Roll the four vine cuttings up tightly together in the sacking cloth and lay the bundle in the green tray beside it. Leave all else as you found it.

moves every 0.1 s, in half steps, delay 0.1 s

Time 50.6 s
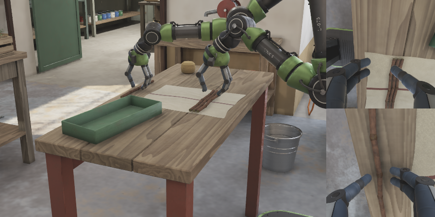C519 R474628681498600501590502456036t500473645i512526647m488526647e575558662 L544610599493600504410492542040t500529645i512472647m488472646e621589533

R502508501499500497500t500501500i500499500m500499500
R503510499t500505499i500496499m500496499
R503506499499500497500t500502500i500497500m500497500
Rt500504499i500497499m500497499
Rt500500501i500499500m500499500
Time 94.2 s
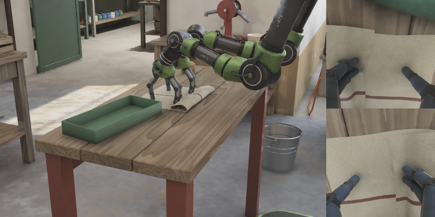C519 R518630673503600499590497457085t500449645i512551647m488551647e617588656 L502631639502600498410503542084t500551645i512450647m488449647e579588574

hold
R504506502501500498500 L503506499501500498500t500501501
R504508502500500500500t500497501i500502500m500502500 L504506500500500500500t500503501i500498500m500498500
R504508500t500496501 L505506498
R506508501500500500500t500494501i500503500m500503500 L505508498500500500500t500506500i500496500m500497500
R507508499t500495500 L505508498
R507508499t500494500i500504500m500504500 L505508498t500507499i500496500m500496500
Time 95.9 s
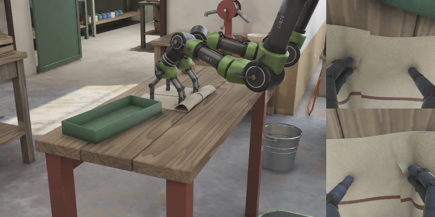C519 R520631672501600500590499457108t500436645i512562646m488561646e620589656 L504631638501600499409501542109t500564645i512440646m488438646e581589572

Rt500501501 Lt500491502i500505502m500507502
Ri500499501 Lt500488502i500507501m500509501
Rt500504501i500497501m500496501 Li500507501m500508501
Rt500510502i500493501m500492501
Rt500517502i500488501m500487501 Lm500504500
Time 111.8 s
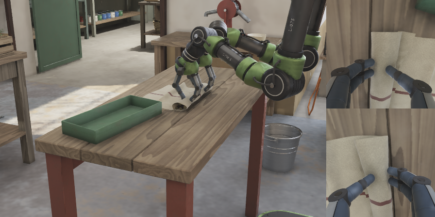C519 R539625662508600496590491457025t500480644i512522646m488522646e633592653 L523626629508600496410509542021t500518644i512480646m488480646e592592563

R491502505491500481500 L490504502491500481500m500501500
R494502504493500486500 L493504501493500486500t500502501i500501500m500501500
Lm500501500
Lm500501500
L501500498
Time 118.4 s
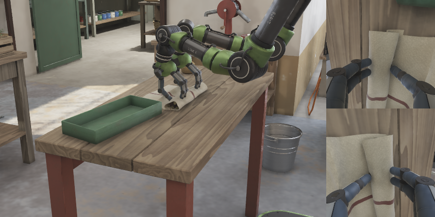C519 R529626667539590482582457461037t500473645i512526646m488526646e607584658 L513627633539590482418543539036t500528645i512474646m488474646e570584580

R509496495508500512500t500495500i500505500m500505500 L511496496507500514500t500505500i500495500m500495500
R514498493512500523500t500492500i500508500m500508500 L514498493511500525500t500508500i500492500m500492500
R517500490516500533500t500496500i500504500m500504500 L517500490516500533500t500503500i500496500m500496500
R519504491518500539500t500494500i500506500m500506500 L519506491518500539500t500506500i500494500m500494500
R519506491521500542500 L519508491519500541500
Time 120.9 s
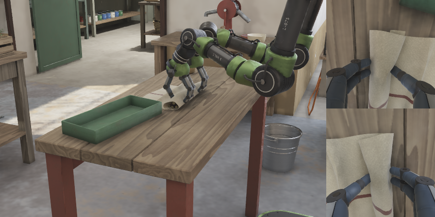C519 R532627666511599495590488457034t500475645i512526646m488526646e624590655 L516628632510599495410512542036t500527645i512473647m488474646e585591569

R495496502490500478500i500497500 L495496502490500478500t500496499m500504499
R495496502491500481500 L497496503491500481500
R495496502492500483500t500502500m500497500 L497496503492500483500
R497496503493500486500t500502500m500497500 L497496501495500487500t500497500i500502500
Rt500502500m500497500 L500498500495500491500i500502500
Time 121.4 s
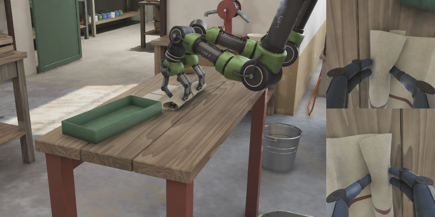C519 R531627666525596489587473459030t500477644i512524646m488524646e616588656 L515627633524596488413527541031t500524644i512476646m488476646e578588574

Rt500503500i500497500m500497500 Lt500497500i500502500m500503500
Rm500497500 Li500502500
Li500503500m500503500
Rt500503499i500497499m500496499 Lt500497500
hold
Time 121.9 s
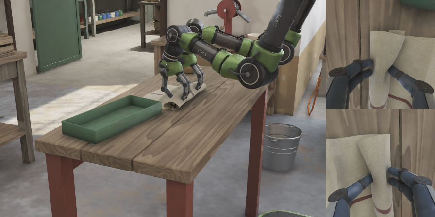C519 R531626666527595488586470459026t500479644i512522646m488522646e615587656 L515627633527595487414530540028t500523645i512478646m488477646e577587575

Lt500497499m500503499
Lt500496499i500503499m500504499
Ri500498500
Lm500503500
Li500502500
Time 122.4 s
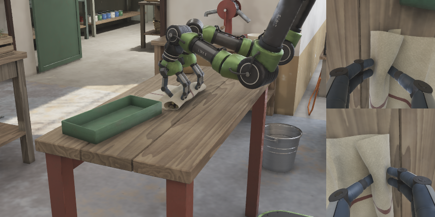C519 R531626666527595488586470459023t500481644i512521646m488520646e615587656 L515627633527595487414530541024t500520644i512479646m488479646e577587575

hold
Li500502500m500503499
Rm500498500 Lm500504499
Lt500498500
hold
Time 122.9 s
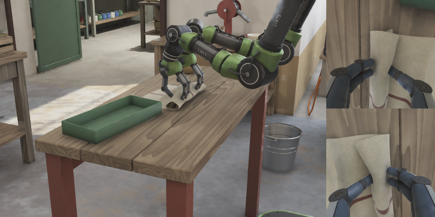C519 R531626666527595488586470459022t500481644i512520646m488520646e615587656 L515627633527595487414530541023t500520644i512480646m488479646e577587575

Rt500501501
Lt500498500i500502500
Ri500499500 Lt500498500m500503500
Rt500502500i500498500m500498500 Lt500498500i500502500
Rm500498500 Li500502500m500502500
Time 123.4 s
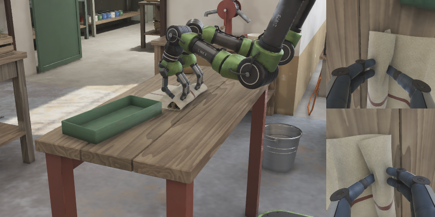C519 R531626667527595488586470459019t500482644i512519646m488519646e615587656 L515627633527595487414530541018t500517644i512482646m488483646e577587575

Rt500502500i500498500m500498500 Lt500498500m500502500
Rt500502500i500498500m500498500
Lt500499500m500501500
hold
Rt500499500 Lt500501500i500501500
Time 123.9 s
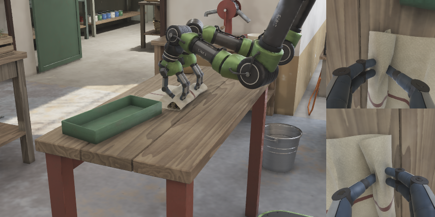C519 R531626666527595488586470459015t500484644i512517646m488517646e615587656 L515627633527595487414530541016t500517645i512482646m488483646e577587575

Lm500499500
Ri500500501 Li500500501
Rt500499501m500501501
Ri500501500
Rt500499501 Lt500501501
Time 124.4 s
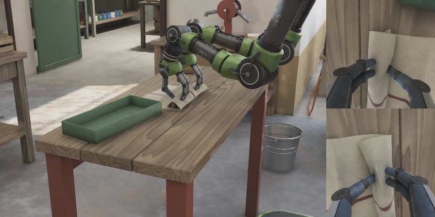C519 R531626666527595488586470459017t500483645i512517647m488517646e615587656 L515627633527595487414530540018t500518645i512482647m488483646e577587575

hold
R503500499
hold
hold
hold
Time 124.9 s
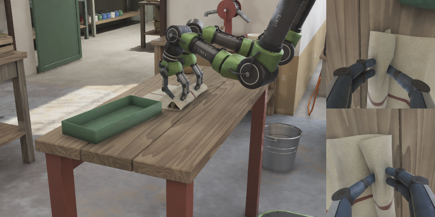C519 R531626666527595488586470459018t500483645i512518646m488518647e615587656 L515627633527595487414530541019t500518645i512482647m488483646e577587575

hold
hold
R500500500499500497500 L500500500499500497500
R498500499496500494500 L497500501497500492500
R496500500493500486500 L495500502495500487500
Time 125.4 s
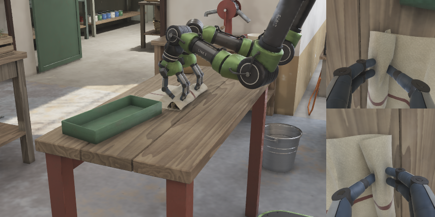C519 R531626666528595487586469459018t500483645i512518646m488518647e614587657 L515627633528595486414531540019t500518645i512482647m488483646e576587576

R493502501490500483500 L491500505492500483500
R492502503490500478500 L491500505489500480500
R491502505490500478500 L491500505490500478500
R493500506490500478500 L491502505488500477500
R493502506490500478500 L492502503490500478500i500501499
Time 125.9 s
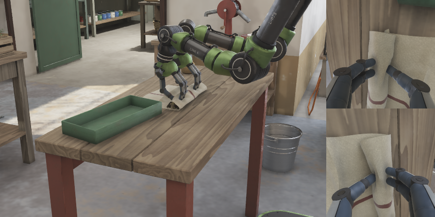C519 R529626667540590482581456461018t500483645i512518646m488518647e605583659 L514627634540590481419544538020t500519645i512481647m488482646e569583581

R494502504488500477500 L491502505490500478500
R492502503488500477500 L492502503490500478500
R494502504491500481500 L493502501491500481500
R495502502493500486500 L496502500493500486500
R497500501 L498500499495500491500m500501500
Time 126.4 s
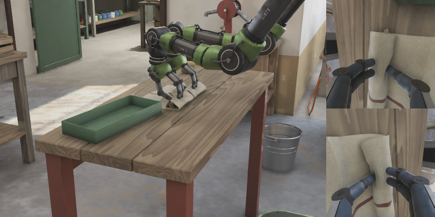C519 R528627668554581475573441465019t500482645i512519646m488519647e595577661 L512628634553581475427559535021t500519645i512481647m488481646e561577587

Ri500498500
hold
hold
hold
hold
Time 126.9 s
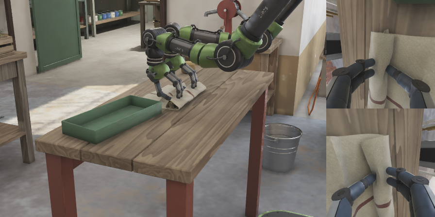C519 R528627668555579474571439466020t500482645i512519647m488519647e594576662 L512628634555579473429561534021t500519646i512481647m488481646e560576587

hold
hold
R503498499502500505500 L503498499504500506500
R504498500506500511500t500498500i500500499m500500499 L503496499508500512500t500501500i500499500m500499500
R505496498511500520500t500495500i500503500m500503499 L503492497511500520500t500504500i500497500m500497500
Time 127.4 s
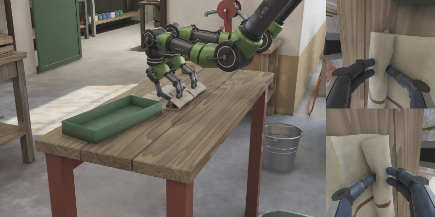C519 R527627668554580475572440466020t500482645i512519647m488519647e596577661 L512628634554580474428560534021t500519646i512481647m488481646e561578586

R506494496514500528500 L505490498512500527500t500504500m500497500
R507490494516500533500t500493500i500506500m500506500 L508488497516500533500t500506500i500495500m500494500
R509488495518500539500 L510488498518500539500
R511488496519500541500 L511488496520500539500m500497500
R513488495519500541500t500497500i500503500m500503500 L513488495519500541500t500503500i500497500m500497500
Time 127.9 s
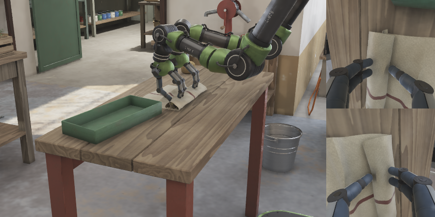C519 R528625668533593485584464460034t500474645i512525646m488525647e609585658 L512626634533593484416536540034t500526646i512475647m488475647e572585579

R514490493519500541500 L514490493519500541500
R515490491522500540500 L515490491519500541500
R517492492522500540500 L517492492521500542500
R518492493521500542500 L517494490521500542500
R521496492519500541500 L519496491521500542500
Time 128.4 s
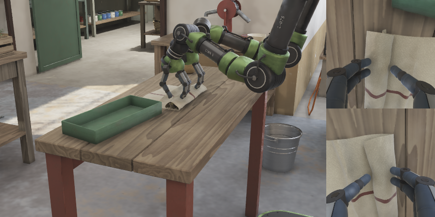C519 R530624667507600497590492457038t500472646i512527646m488527647e627591654 L514625633507600496410508542038t500528646i512473647m488473647e587591568

R522498490519500541500t500498500i500502500m500503500 L520496489519500541500t500502500i500498500m500498500
R522500490519500541500 L522500490519500541500
R523502488521500542500m500502500 L523502488519500541500
R525504489521500542500 L523504488521500542500
R525504487519498541500 L525506487520502539500
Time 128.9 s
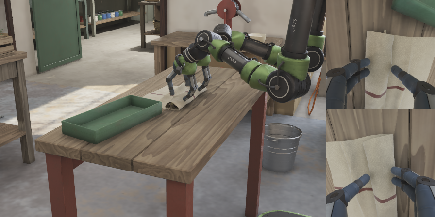C519 R534624665475596512587528458042t500470646i512529646m488529647e647593653 L517624632474596511413472540042t500530646i512471647m488471647e601593553

R525508489517498536500 L525510489517502536500
R520514489514498528500t500503500i500497500m500497500 L522514490514502528500t500497500i500503500m500503500
R511516494509500519500t500504499 L513516495509500519500t500496499i500503499
R503516499t500503500m500497500 L504514500506500511500t500497500i500503500
R497510501502500505500t500503500i500498500m500498500 L497510501t500497499i500503499m500502499
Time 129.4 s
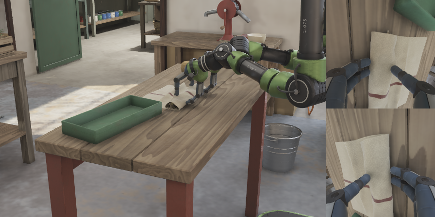C519 R537626664458589520580546462037t500473645i512526646m488527647e660593654 L520626630458589519420454538037t500527645i512473647m488473647e608593543

R497506503i500497500m500497500 L495506502t500498500i500503500m500503500
R497502503501500498500i500498500 L495502502501500498500t500497500
R495500502498500495500t500505499i500496499m500496499 L497498503498500495500t500499500
R495496502494500489500m500496499 L495496502494500489500t500498500i500502500
R495494502492500483500m500496499 L495496502490500483500t500495499i500504499m500504499
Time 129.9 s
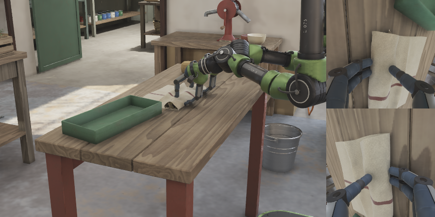C519 R536627664458589520580546462031t500476645i512523646m488524646e658593653 L519627631458589519420454538032t500525645i512476646m488476647e608593544

R492494503490500478500t500503499i500497499 L494494504490500478500
R492494503489500475500t500503500i500497500m500497500 L494494504489500475500i500504499
R492494503489500475500 L494494504489500475500t500496499
R492494503489500475500t500502500 L494496504489502475500m500503500
R494496504488500477500t500503499i500497500m500497499 L494496504488500477500
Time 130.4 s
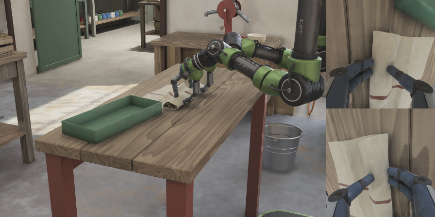C519 R534626665474596513586529459025t500479645i512521646m488521646e648593653 L518626631474596512413471541025t500521644i512479646m488479646e602593552

R494498504489500480500 L495496502489500480500i500503500
R497498503490500483500 L495498502490500483500
R497498501493500486500m500498500 L497498501493500486500t500498500
Lt500498500m500502500
Rt500501500 L500500500t500499500m500501500
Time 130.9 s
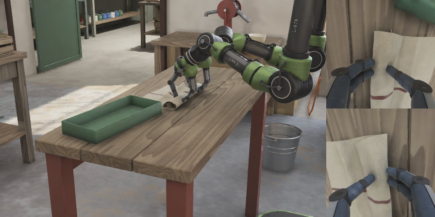C519 R533626665485599507589516458021t500481644i512519646m488519646e641593653 L517626632485599506411484542022t500519644i512481646m488480646e597593557

Li500501500
Rt500499501i500501500m500500501 Lt500500501
Lt500501501m500499500
Li500500501
hold
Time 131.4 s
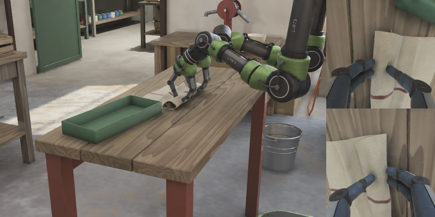C519 R533626665486599507589516458022t500480644i512519646m488519647e641593653 L517626632485599506411484542022t500519645i512481646m488480646e597593558

Rt500499501i500500501
hold
Li500501499
hold
L500500500502500501500t500503501i500498500m500499501
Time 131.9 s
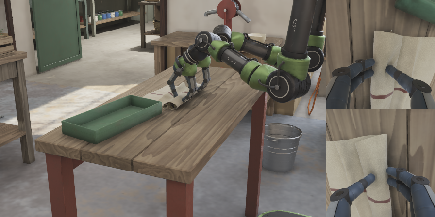C519 R533625665486599507589516458022t500480645i512519647m488519647e641593653 L517626632485599506411484542022t500519645i512480647m488480646e597593558

L497500501501500503500t500504500i500497500m500498500
L495502502t500514500i500488500m500488500
L492504503t500505500i500496500m500497500
L492506503501500498500t500510500i500490500m500491500
L492510503499500497500t500504500i500496500m500496500
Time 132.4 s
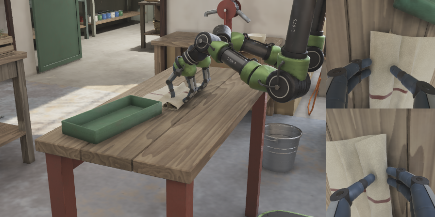C519 R533625665486599507589516458022t500480645i512519647m488519647e641593653 L516626632485599506411483542038t500528645i512473647m488473647e596593558

L492512503497500492500t500508500i500492500m500492500
L492512503495500491500t500503500i500497500m500497500
L492510503496500489500m500498500
L495510502495500491500
R499500502t500498501i500502500m500501500
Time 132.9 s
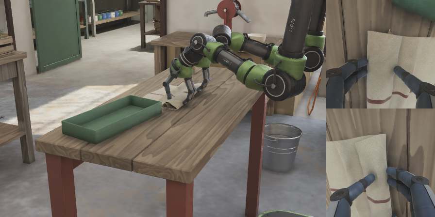C519 R533625665486599507589516458022t500480645i512519647m488519647e641593653 L514629633491600504410490542051t500535645i512467647m488466647e593593561

R497500503501500503500t500497501i500503500m500503500 L499502502
R494500504t500488500i500512500m500512500
R492504503t500496500i500503500m500503500
R492508503499500497500t500489500i500509500m500509500 Lt500500501
R492510503t500497500i500503500m500503500
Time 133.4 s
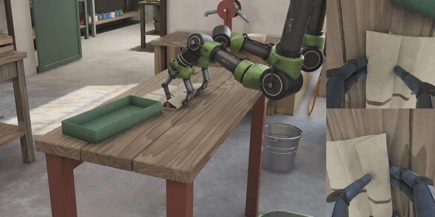C519 R532626666485599507589517458037t500472646i512526647m488526647e640593653 L514629633492600503410491542051t500535645i512467647m488466647e593593562

R492512503496500494500t500492500i500508500m500509500
R492514503495500491500t500498500i500503500m500503500
R495512502496500489500t500497500i500503500m500503500 Lt500499500
R495508502496500489500t500501500i500499500m500499500 L503500499t500497500i500503500m500503500
R500508500t500505499i500496499m500496499 L505502498t500496499
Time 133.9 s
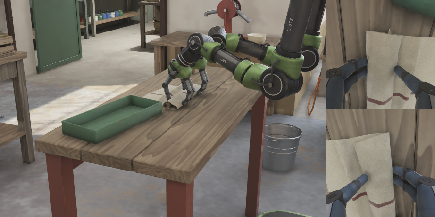C519 R530628667490599505590511457050t500465646i512533647m488533647e635593653 L514629633492600503410491542051t500535646i512467647m488466647e593593562

R506508496 L506502496t500494498i500504499m500504499
R511508496t500506499i500496499m500496499 L508502497t500494498i500504499m500504499
R511508496498500495500t500505500i500497500m500497500 L508500497499500497500t500495499i500504499
R507506499494500489500 L503500499496500489500m500503500
R502506501491500481500t500504500i500498500m500497500 L497500501492500483500
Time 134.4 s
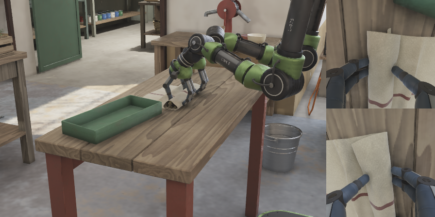C519 R531628666492600504590509457042t500470644i512528646m488529646e634592653 L515630633492600503410492542043t500530644i512470646m488470646e593593562

R497506503488500477500t500504500i500497500m500497500 L492500503490500478500t500497500i500504500m500503500
R491502505488500477500t500504500i500497500m500497500 L492500503490500478500t500497500
R491500505489500480500 L491498505491500481500
R489498504491500481500m500496499 L489498504490500483500
R489498504492500483500i500496499m500495499 L487498505492500483500
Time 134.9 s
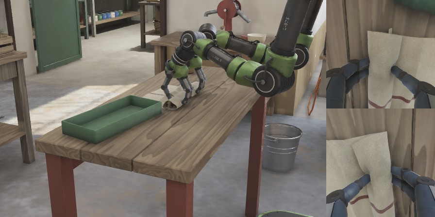C519 R530628667508600496590491457039t500472645i512528647m488528647e625590655 L514629633507600496410508542041t500529645i512470647m488470646e586591568

R487496505494500484500i500495499 L486496507492500483500i500504499m500504499
R489496506493500486500 L486496507493500486500
R489496506493498486500 L487494505493500486500
R489496506494498489500t500503499i500497499m500497499 L487494505494500489500t500496500
R489494506496500489500t500501500i500499500m500499500 L487494505496500489500
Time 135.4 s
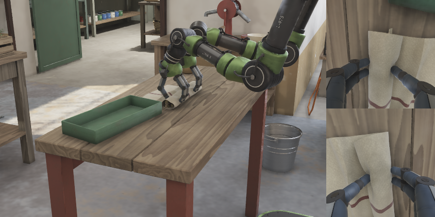C519 R527628668517598492589481458038t500472645i512528647m488528647e616588656 L511629634517598491411519542041t500529645i512471646m488471646e579588574

R489494506495500491500t500499500i500501500m500500501 L489494506495500491500i500504500
R489496506497500492500t500496501i500503500m500502500 L489496506495500491500m500504500
R489496506497500492500t500496501m500502500 L489496506497500492500t500499500i500503500m500503500
R489496506497500492500 L489496506497500492500t500502500i500501500m500501500
R489494506497500492500t500499500 L489496504497500492500t500503500i500499500m500499500
